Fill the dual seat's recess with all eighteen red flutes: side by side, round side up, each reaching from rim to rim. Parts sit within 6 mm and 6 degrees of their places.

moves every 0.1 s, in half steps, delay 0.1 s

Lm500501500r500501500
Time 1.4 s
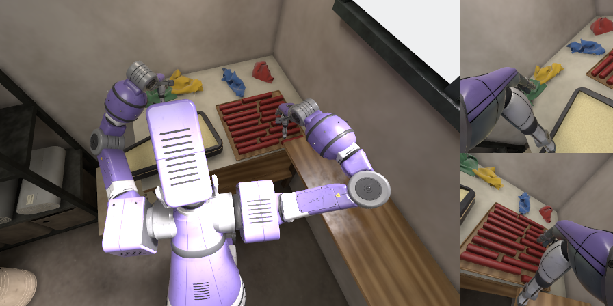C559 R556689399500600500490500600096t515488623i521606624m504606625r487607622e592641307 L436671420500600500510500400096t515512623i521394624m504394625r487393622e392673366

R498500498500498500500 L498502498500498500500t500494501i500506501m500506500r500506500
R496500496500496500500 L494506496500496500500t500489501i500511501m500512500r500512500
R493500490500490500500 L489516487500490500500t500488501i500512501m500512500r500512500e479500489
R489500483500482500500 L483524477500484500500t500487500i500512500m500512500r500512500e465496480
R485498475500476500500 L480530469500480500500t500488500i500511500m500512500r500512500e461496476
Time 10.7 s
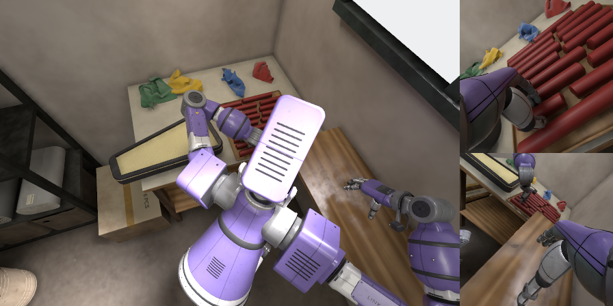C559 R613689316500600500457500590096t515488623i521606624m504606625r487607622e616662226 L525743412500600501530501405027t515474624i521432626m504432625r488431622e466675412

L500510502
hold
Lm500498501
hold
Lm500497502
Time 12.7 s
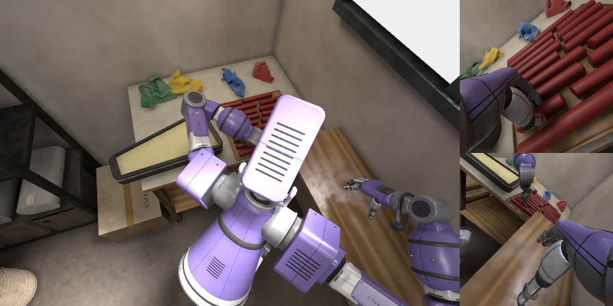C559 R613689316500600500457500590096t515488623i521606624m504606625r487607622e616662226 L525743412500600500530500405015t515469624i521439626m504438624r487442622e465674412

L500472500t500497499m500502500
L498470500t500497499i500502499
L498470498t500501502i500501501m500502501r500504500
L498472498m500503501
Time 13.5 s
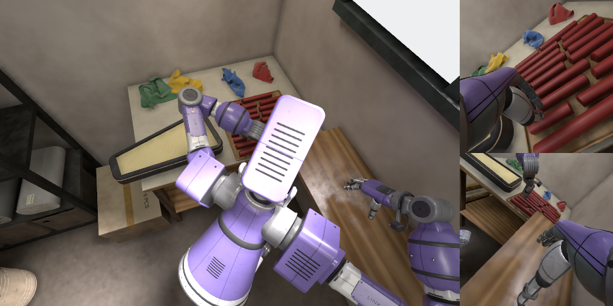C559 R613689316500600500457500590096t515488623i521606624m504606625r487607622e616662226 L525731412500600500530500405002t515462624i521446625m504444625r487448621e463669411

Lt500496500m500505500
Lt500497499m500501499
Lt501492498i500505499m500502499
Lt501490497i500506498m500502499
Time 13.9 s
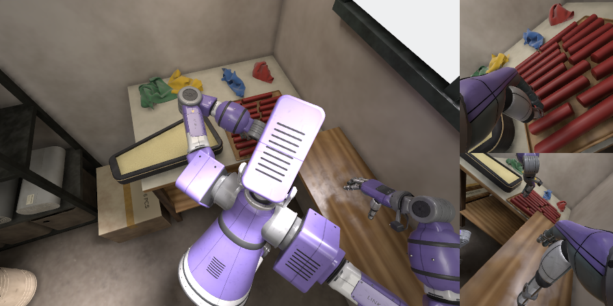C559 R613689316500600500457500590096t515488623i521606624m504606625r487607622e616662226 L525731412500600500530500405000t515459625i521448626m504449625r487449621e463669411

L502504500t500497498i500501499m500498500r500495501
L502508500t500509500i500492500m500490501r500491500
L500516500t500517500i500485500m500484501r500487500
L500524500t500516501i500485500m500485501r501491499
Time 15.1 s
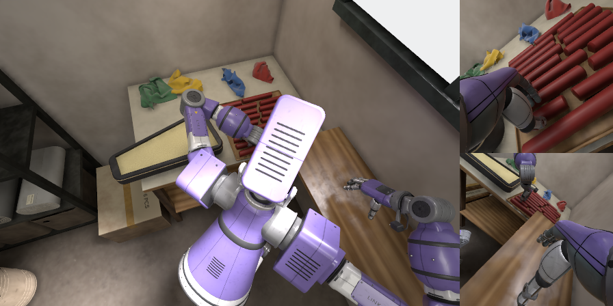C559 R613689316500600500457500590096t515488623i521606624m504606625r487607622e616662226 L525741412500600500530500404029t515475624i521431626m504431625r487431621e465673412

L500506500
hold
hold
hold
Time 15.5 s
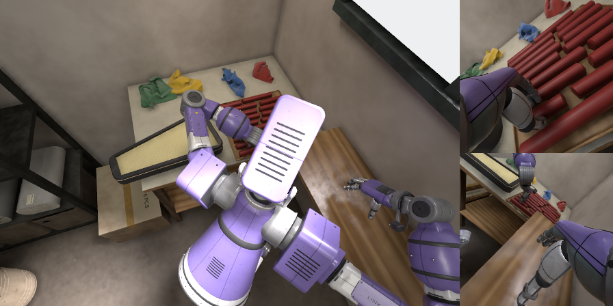C559 R613689316500600500457500590096t515488623i521606624m504606625r487607622e616662226 L525743412500600500530500405029t515475624i521431626m504431625r487431621e465674412

Lt500505500i500495500m500495500r500495500
Lt500506500i500493500m500494500r500493500
hold
Lt500503500
hold
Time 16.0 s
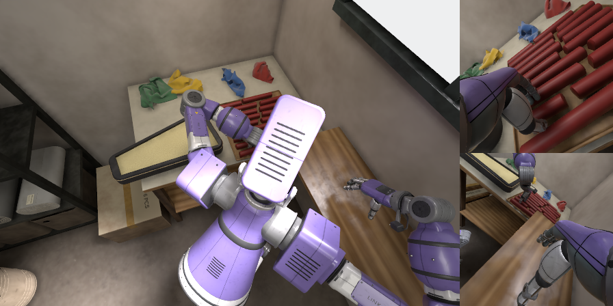C559 R613689316500600500457500590096t515488623i521606624m504606625r487607622e616662226 L525742412500600500530500404041t515481624i521425626m504425625r487424622e465674412

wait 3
L498502502t500494500i500506500m500505500r500505500
L498504504
L498506504i500506500m500505500r500505500
L500506502t500497500m500501500r500504500
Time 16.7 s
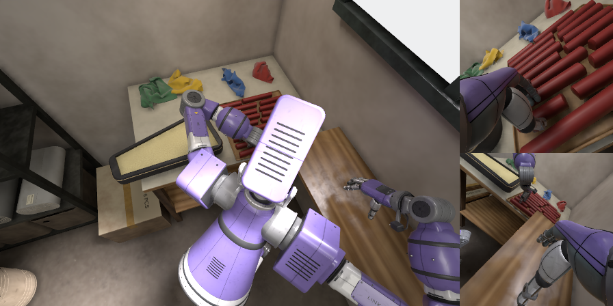C559 R613689316500600500457500590096t515488623i521606624m504606625r487607622e616662226 L525743412500600500530500405030t515476624i521430626m504431625r487429621e464674412

L500508500t501493499i500505499m500502500
L500510500t501489497i499506498m500503499r500501500
L500512500t500501500i500499500m500500501
L500514500
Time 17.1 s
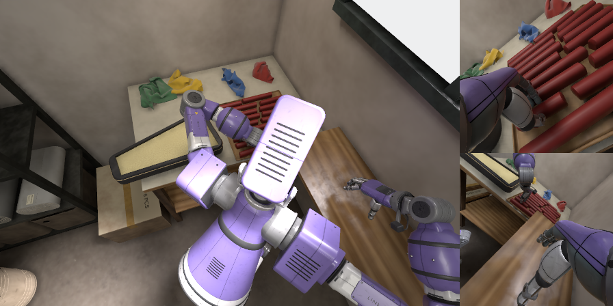C559 R613689315500600500457500590096t515488623i521606624m504606625r487607622e616662226 L525744413500600501530501405019t516468623i521435624m504434624r487431621e465674412

Lt499507502
L500512500496500498500m501496501
Lt500501500
Lm501496502
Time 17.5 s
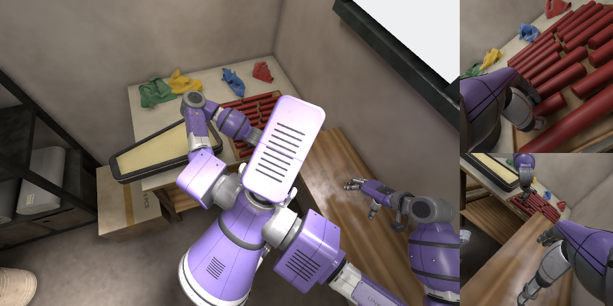C559 R613689315500600500457500590096t515488623i521606624m504606625r487607622e616662226 L525744413500600502530502405028t515476625i521432625m504434624r487431622e465675412

Lm501495502
L500508502
L500502502m500495502
L500486500498502500500m500499500
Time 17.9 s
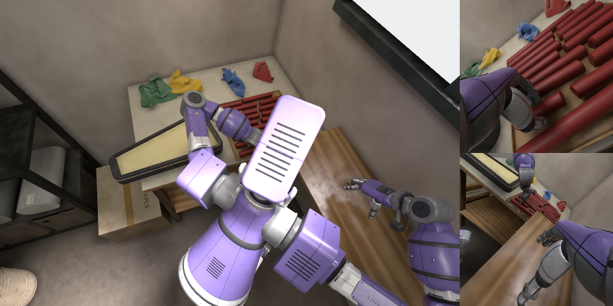C559 R613689316500600500457500590096t515488623i521606624m504606625r487607622e616662226 L525744413500600500530500405029t515475624i521432625m505429626r487431622e464675412

L502474496500504500500m499501499
L502472498500504500500m500502499
L502472502500504500500e494480498
L502478504m500501500
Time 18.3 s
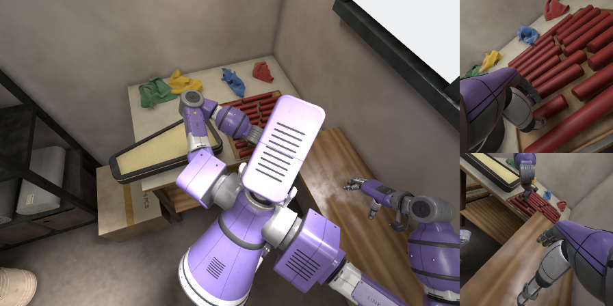C559 R613689316500600500457500590096t515488623i521606624m504606625r487607622e616662226 L525739413500600500527501404029t515475624i521432625m504431625r487431622e463672411

L502484502500502500500
L500492500
L500496500
hold
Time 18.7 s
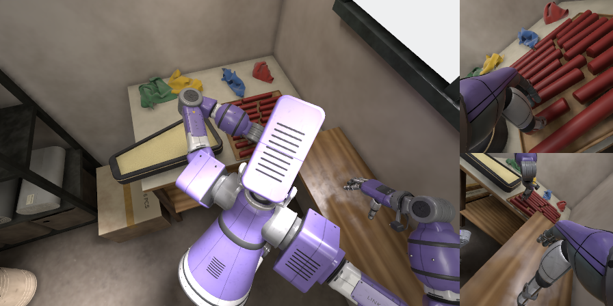C559 R613689316500600500457500590096t515488623i521606624m504606625r487607622e616662226 L525737413500600500526501404028t515475624i521432625m504431625r487431622e463671411

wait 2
Lt500504501i499495501m500504498r500501500
Lt500514502i498484502m500517486r501511495
Lt500527501i496471500m501524469r502526476
Lt500530499i495471498m502518458r502528455
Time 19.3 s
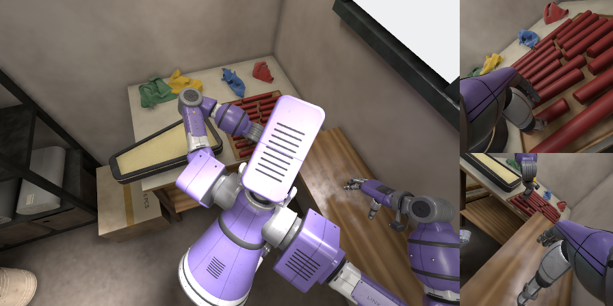C559 R613689316500600500457500590096t515488623i521606624m504606625r487607622e616662226 L525737413500600500527501404037t515484626i520421627m504443616r488438618e463671411

Lt501522497i496482497m502508466r502516457
Lt500513497i498491497m501502484r501503474
Lm500501494r500500491
Lm500500497r500500495
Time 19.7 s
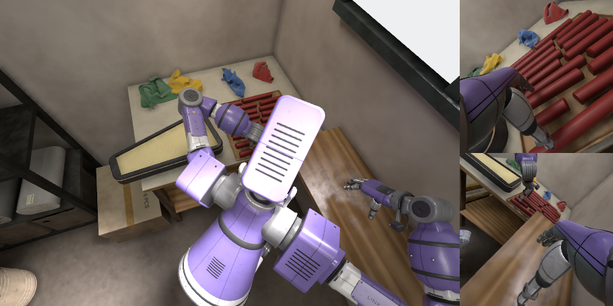C559 R613689316500600500457500590096t515488623i521606624m504606625r487607622e616662226 L525737413500600500527501404069t515511623i515396624m506457577r490461571e463671411

Li500499500r500499496
Lt500492502i499510502
Lt500488502i499516502
Lt500487501i500516501
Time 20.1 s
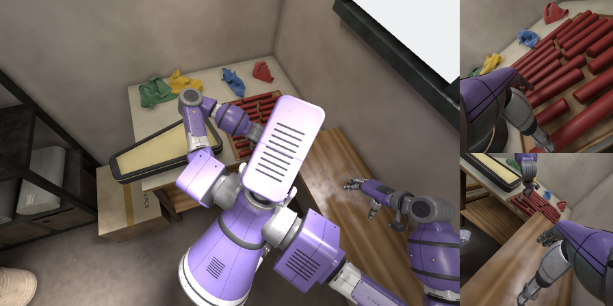C559 R613689316500600500457500590096t515488623i521606624m504606625r487607622e616662226 L525737413500600500526501404069t515511623i515397624m506457575r490460567e463671411

Lt500489500i500512500
Lt500491500i500512500
Lt500489500i500512500
Lt500489500i500512500
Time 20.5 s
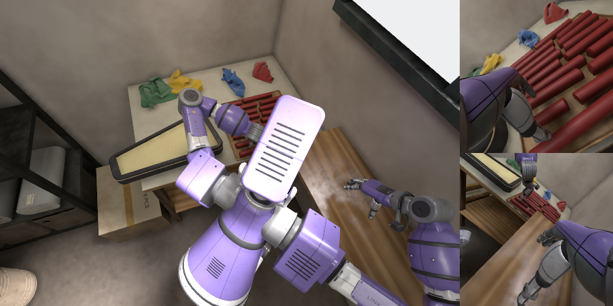C559 R613689316500600500457500590096t515488623i521606624m504606625r487607622e616662226 L525737413500600500526501404041t515494625i515419625m506457575r490460566e463671411

Lt500490500i500511500
Lt500491500i500505500
Lt500491500i500504500
Lt500501500
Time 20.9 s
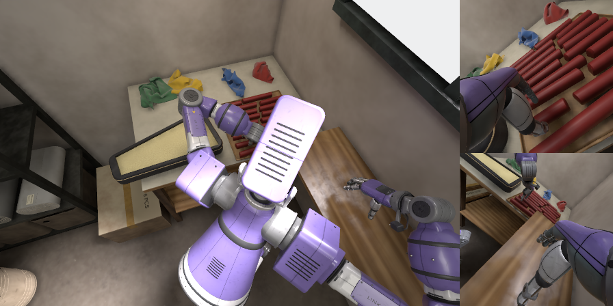C559 R613689316500600500457500590096t515488623i521606624m504606625r487607622e616662226 L525737413500600500527501404025t515483625i515430626m506457574r490460566e463671411

Lt501497499i501508499m500500499r500500499
Lt500497500i500501500m500499500
Lt500496499i500502499
Lt500493499i500504499m500500499r500500499
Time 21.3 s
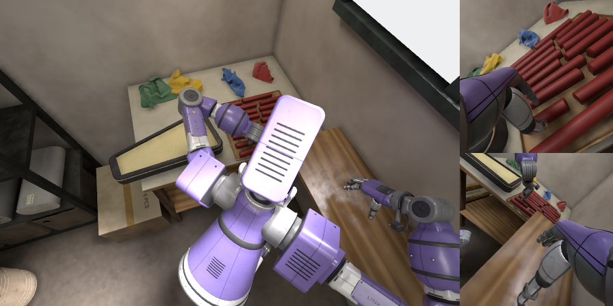C559 R613689316500600500457500590096t515488623i521606624m504606625r487607622e616662226 L525737413500600500527501404018t515479624i515434625m506457574r490460566e463671411

Lt500499500i500499500m499500500r500500501
Lt500496500i500502500m500500499r500500499
Lt500501501i500496501m500500501r500500501
hold
L500502500t500504500i500494500
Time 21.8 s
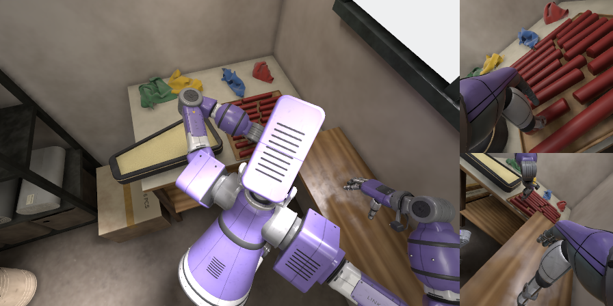C559 R613689316500600500457500590096t515488623i521606624m504606625r487607622e616662226 L525737413500600500527501404014t515474624i516434625m506456574r490460566e463671411

L498506500
L496512500500498500500
L492518502500496500500i499499500
L492522502500494500500
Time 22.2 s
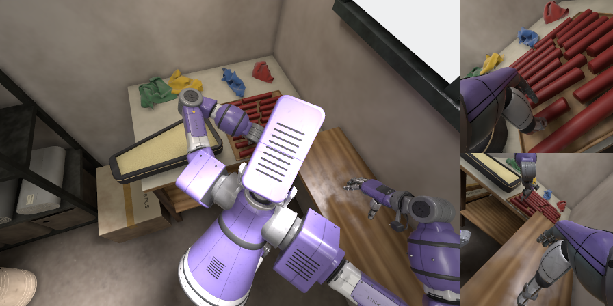C559 R613689316500600500457500590096t515488623i521606624m504606625r487607622e616662226 L525738413500600500527500404020t515477624i516429625m506457574r490460566e463672411

L494524500500494500500
L498522498
L500520500
L502518500
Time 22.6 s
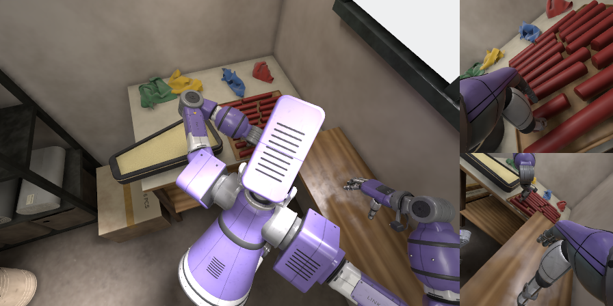C559 R613689316500600500457500590096t515488623i521606624m504606625r487607622e616662226 L524743413500600500530500405020t515477624i515429625m506457574r490460566e463674411

L502514500
L502510498
hold
hold
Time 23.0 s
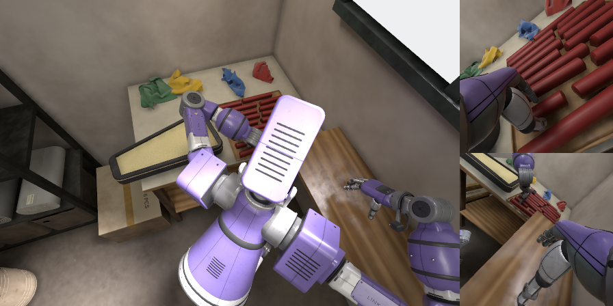C559 R613689316500600500457500590096t515488623i521606624m504606625r487607622e616662226 L524746413500600500530501405020t515477624i515429625m506457574r490460566e464676412

hold
Lt500495500i500504500
hold
Li500504500
Lt500496500i500504500
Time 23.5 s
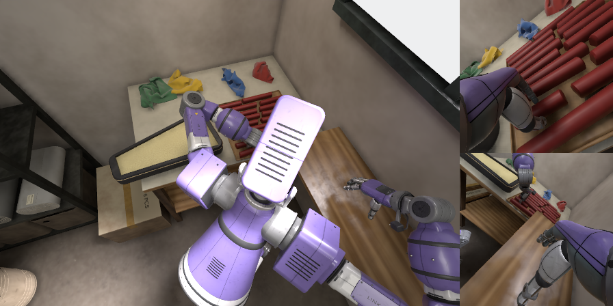C559 R613689316500600500457500590096t515488623i521606624m504606625r487607622e616662226 L524746413500600500530500405015t515474624i515431625m506457574r490460566e464676412

Li500504500
Lt500497500i500504500
Lt500498499i500502499
Lt500494498i501506498m500500498r500500498
Lt501490497i502510497m500500497r500500497
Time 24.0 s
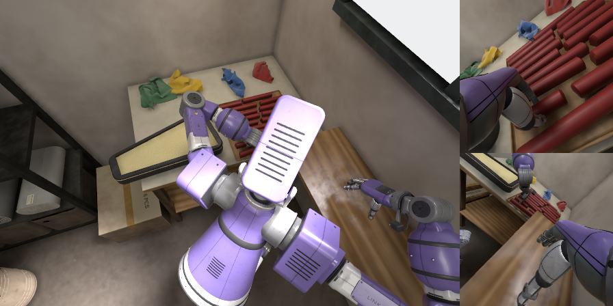C559 R613689316500600500457500590096t515488623i521606624m504606625r487607622e616662226 L524746413500600500530501405011t515472624i515434626m506457574r490460566e464675412

Lm500500497
Lt501490498i501510498m500500497r500500497
Lm500500497r500500497
Lm500500497
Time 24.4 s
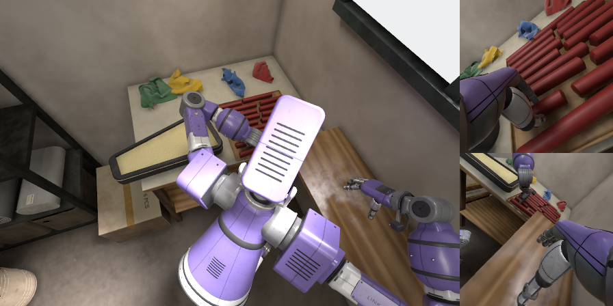C559 R613689316500600500457500590096t515488623i521606624m504606625r487607622e616662226 L524746413500600500530500405010t515471624i516435625m506456571r490460563e464676412

Lm500500497r500500497
hold
L500496502m500500497r500499497
L498492502
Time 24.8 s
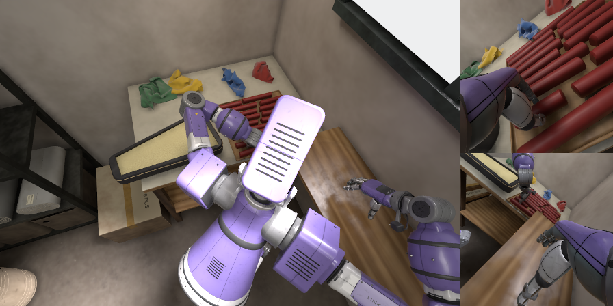C559 R613689316500600500457500590096t515488623i521606624m504606625r487607622e616662226 L524746413500600500530500405010t515471624i515435625m506456567r490460559e464675412

L498486502m500500497r500499498
L500478500
L500472500e498480498
L500468500m500499499r500499499
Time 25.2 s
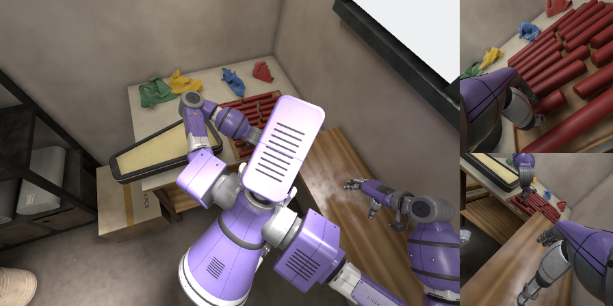C559 R613689316500600500457500590096t515488623i521606624m504606625r487607622e616662226 L524742413500600500530500405010t515470624i515435625m507456564r490458557e463673411

L500468500
L502470500
L502470500
L500470500
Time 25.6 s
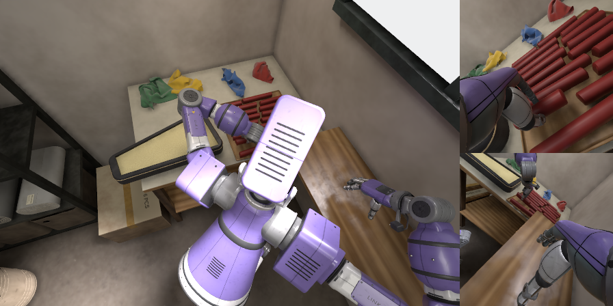C559 R613689316500600500457500590096t515488623i521606624m504606625r487607622e616662226 L524735413500600500530500405010t515470624i515435625m507455563r490458556e462670411

L498476498
L498482500
L498490500
L500496500
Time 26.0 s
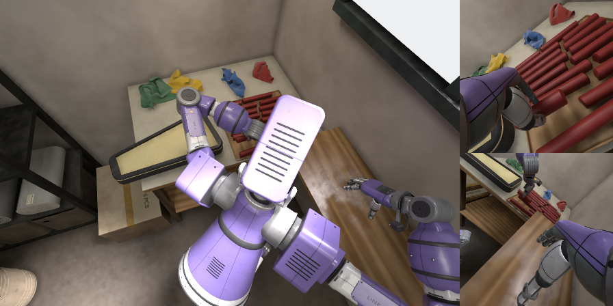C559 R613689316500600500457500590096t515488623i521606624m504606625r487607622e616662226 L524731413500600501530501405010t515470624i515435625m507455563r490458556e461669410

hold
hold
L500500500
L500492500
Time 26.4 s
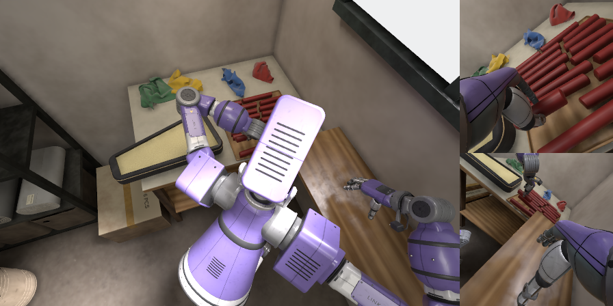C559 R613689316500600500457500590096t515488623i521606624m504606625r487607622e616662226 L524731413500600500530500405010t515470624i515435625m507455563r490458556e461669410

L498482500
L498474504
L497468510
L495466522498504500500
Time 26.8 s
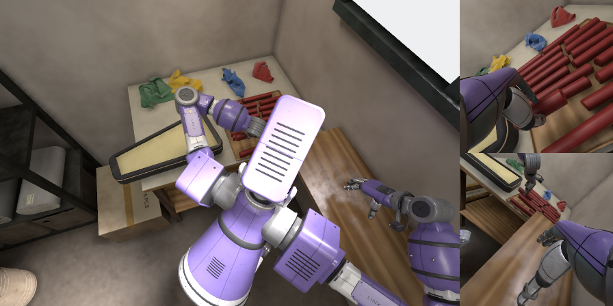C559 R613689316500600500457500590096t515488623i521606624m504606625r487607622e616662226 L524727413500600501530501405010t515470624i515435625m507455563r490458556e460667410

L490470534496510500500
L483478553496518498500
L474488569494524498500e433510472
Re502502500 L462496578494528500500
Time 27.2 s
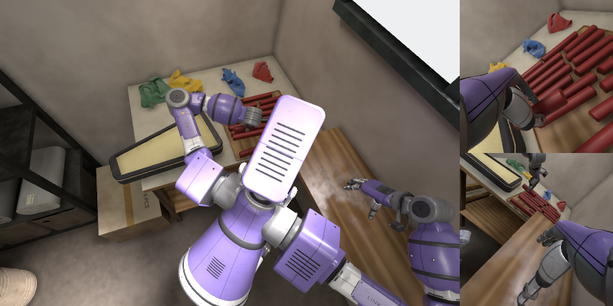C559 R613689316500600500457500590096t515488623i521606624m504606625r487607622e616662226 L520721424500600497519497402010t515470624i515435625m507455563r490458556e449667406

L452500577494530500500
L442502571494530500500
L432498564494528498500
L423500556494528500500
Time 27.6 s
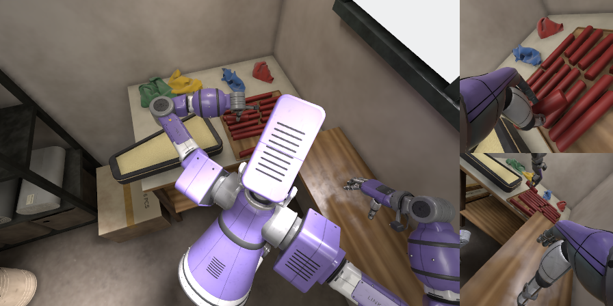C559 R613689316500600500457500590096t515488623i521606624m504606625r487607622e617663226 L511721437499600492500492400010t515470624i515435625m507455563r490458556e439671400

L415502547494526500500
L410502537494526500500
L406500527494526502500
L407500515496524502500e457530450
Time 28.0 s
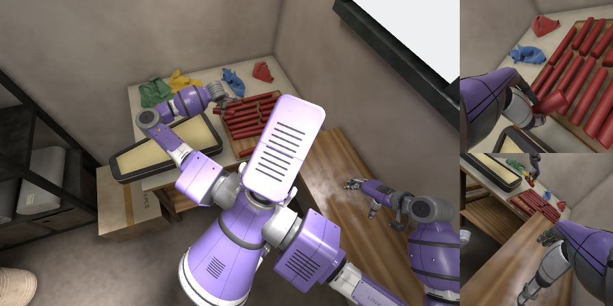C559 R613689316500600500457500590096t515488623i521606624m504606625r487607622e617663226 L490721446497599487479487403010t515470624i515435625m507455563r490458556e424677387

Re500502500 L407504507496522502500
L410502501496522502500e469530452
L408498499496522502500
L408502491494520502500
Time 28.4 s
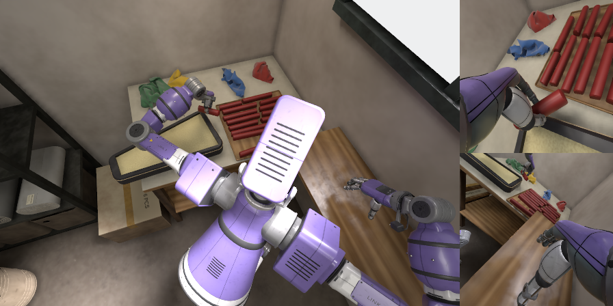C559 R613689316500600500457500590096t515488623i521606624m504606625r487607622e617663226 L471721447494599485465484408010t515470624i515435625m507455563r490458556e416684377

L407504485494520504500e478526457
L409502481496520504500
L409498479496518504500
L409496473496518504500e482504459
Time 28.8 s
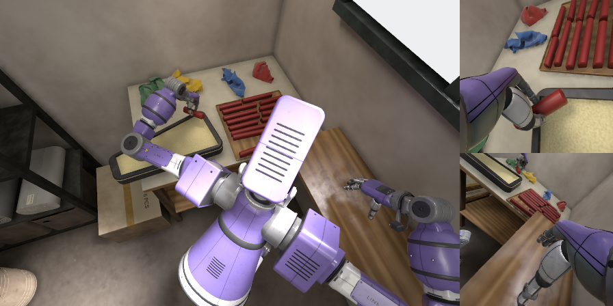C559 R613689316500600500457500590096t515488623i521606624m504606625r487607622e617663226 L454721444491598483454481413010t515470624i515435625m507455563r490458556e413687370

L414496465496518504500
L416498459496518504500
L420500457496516502500
L420500453496516502500e490514459
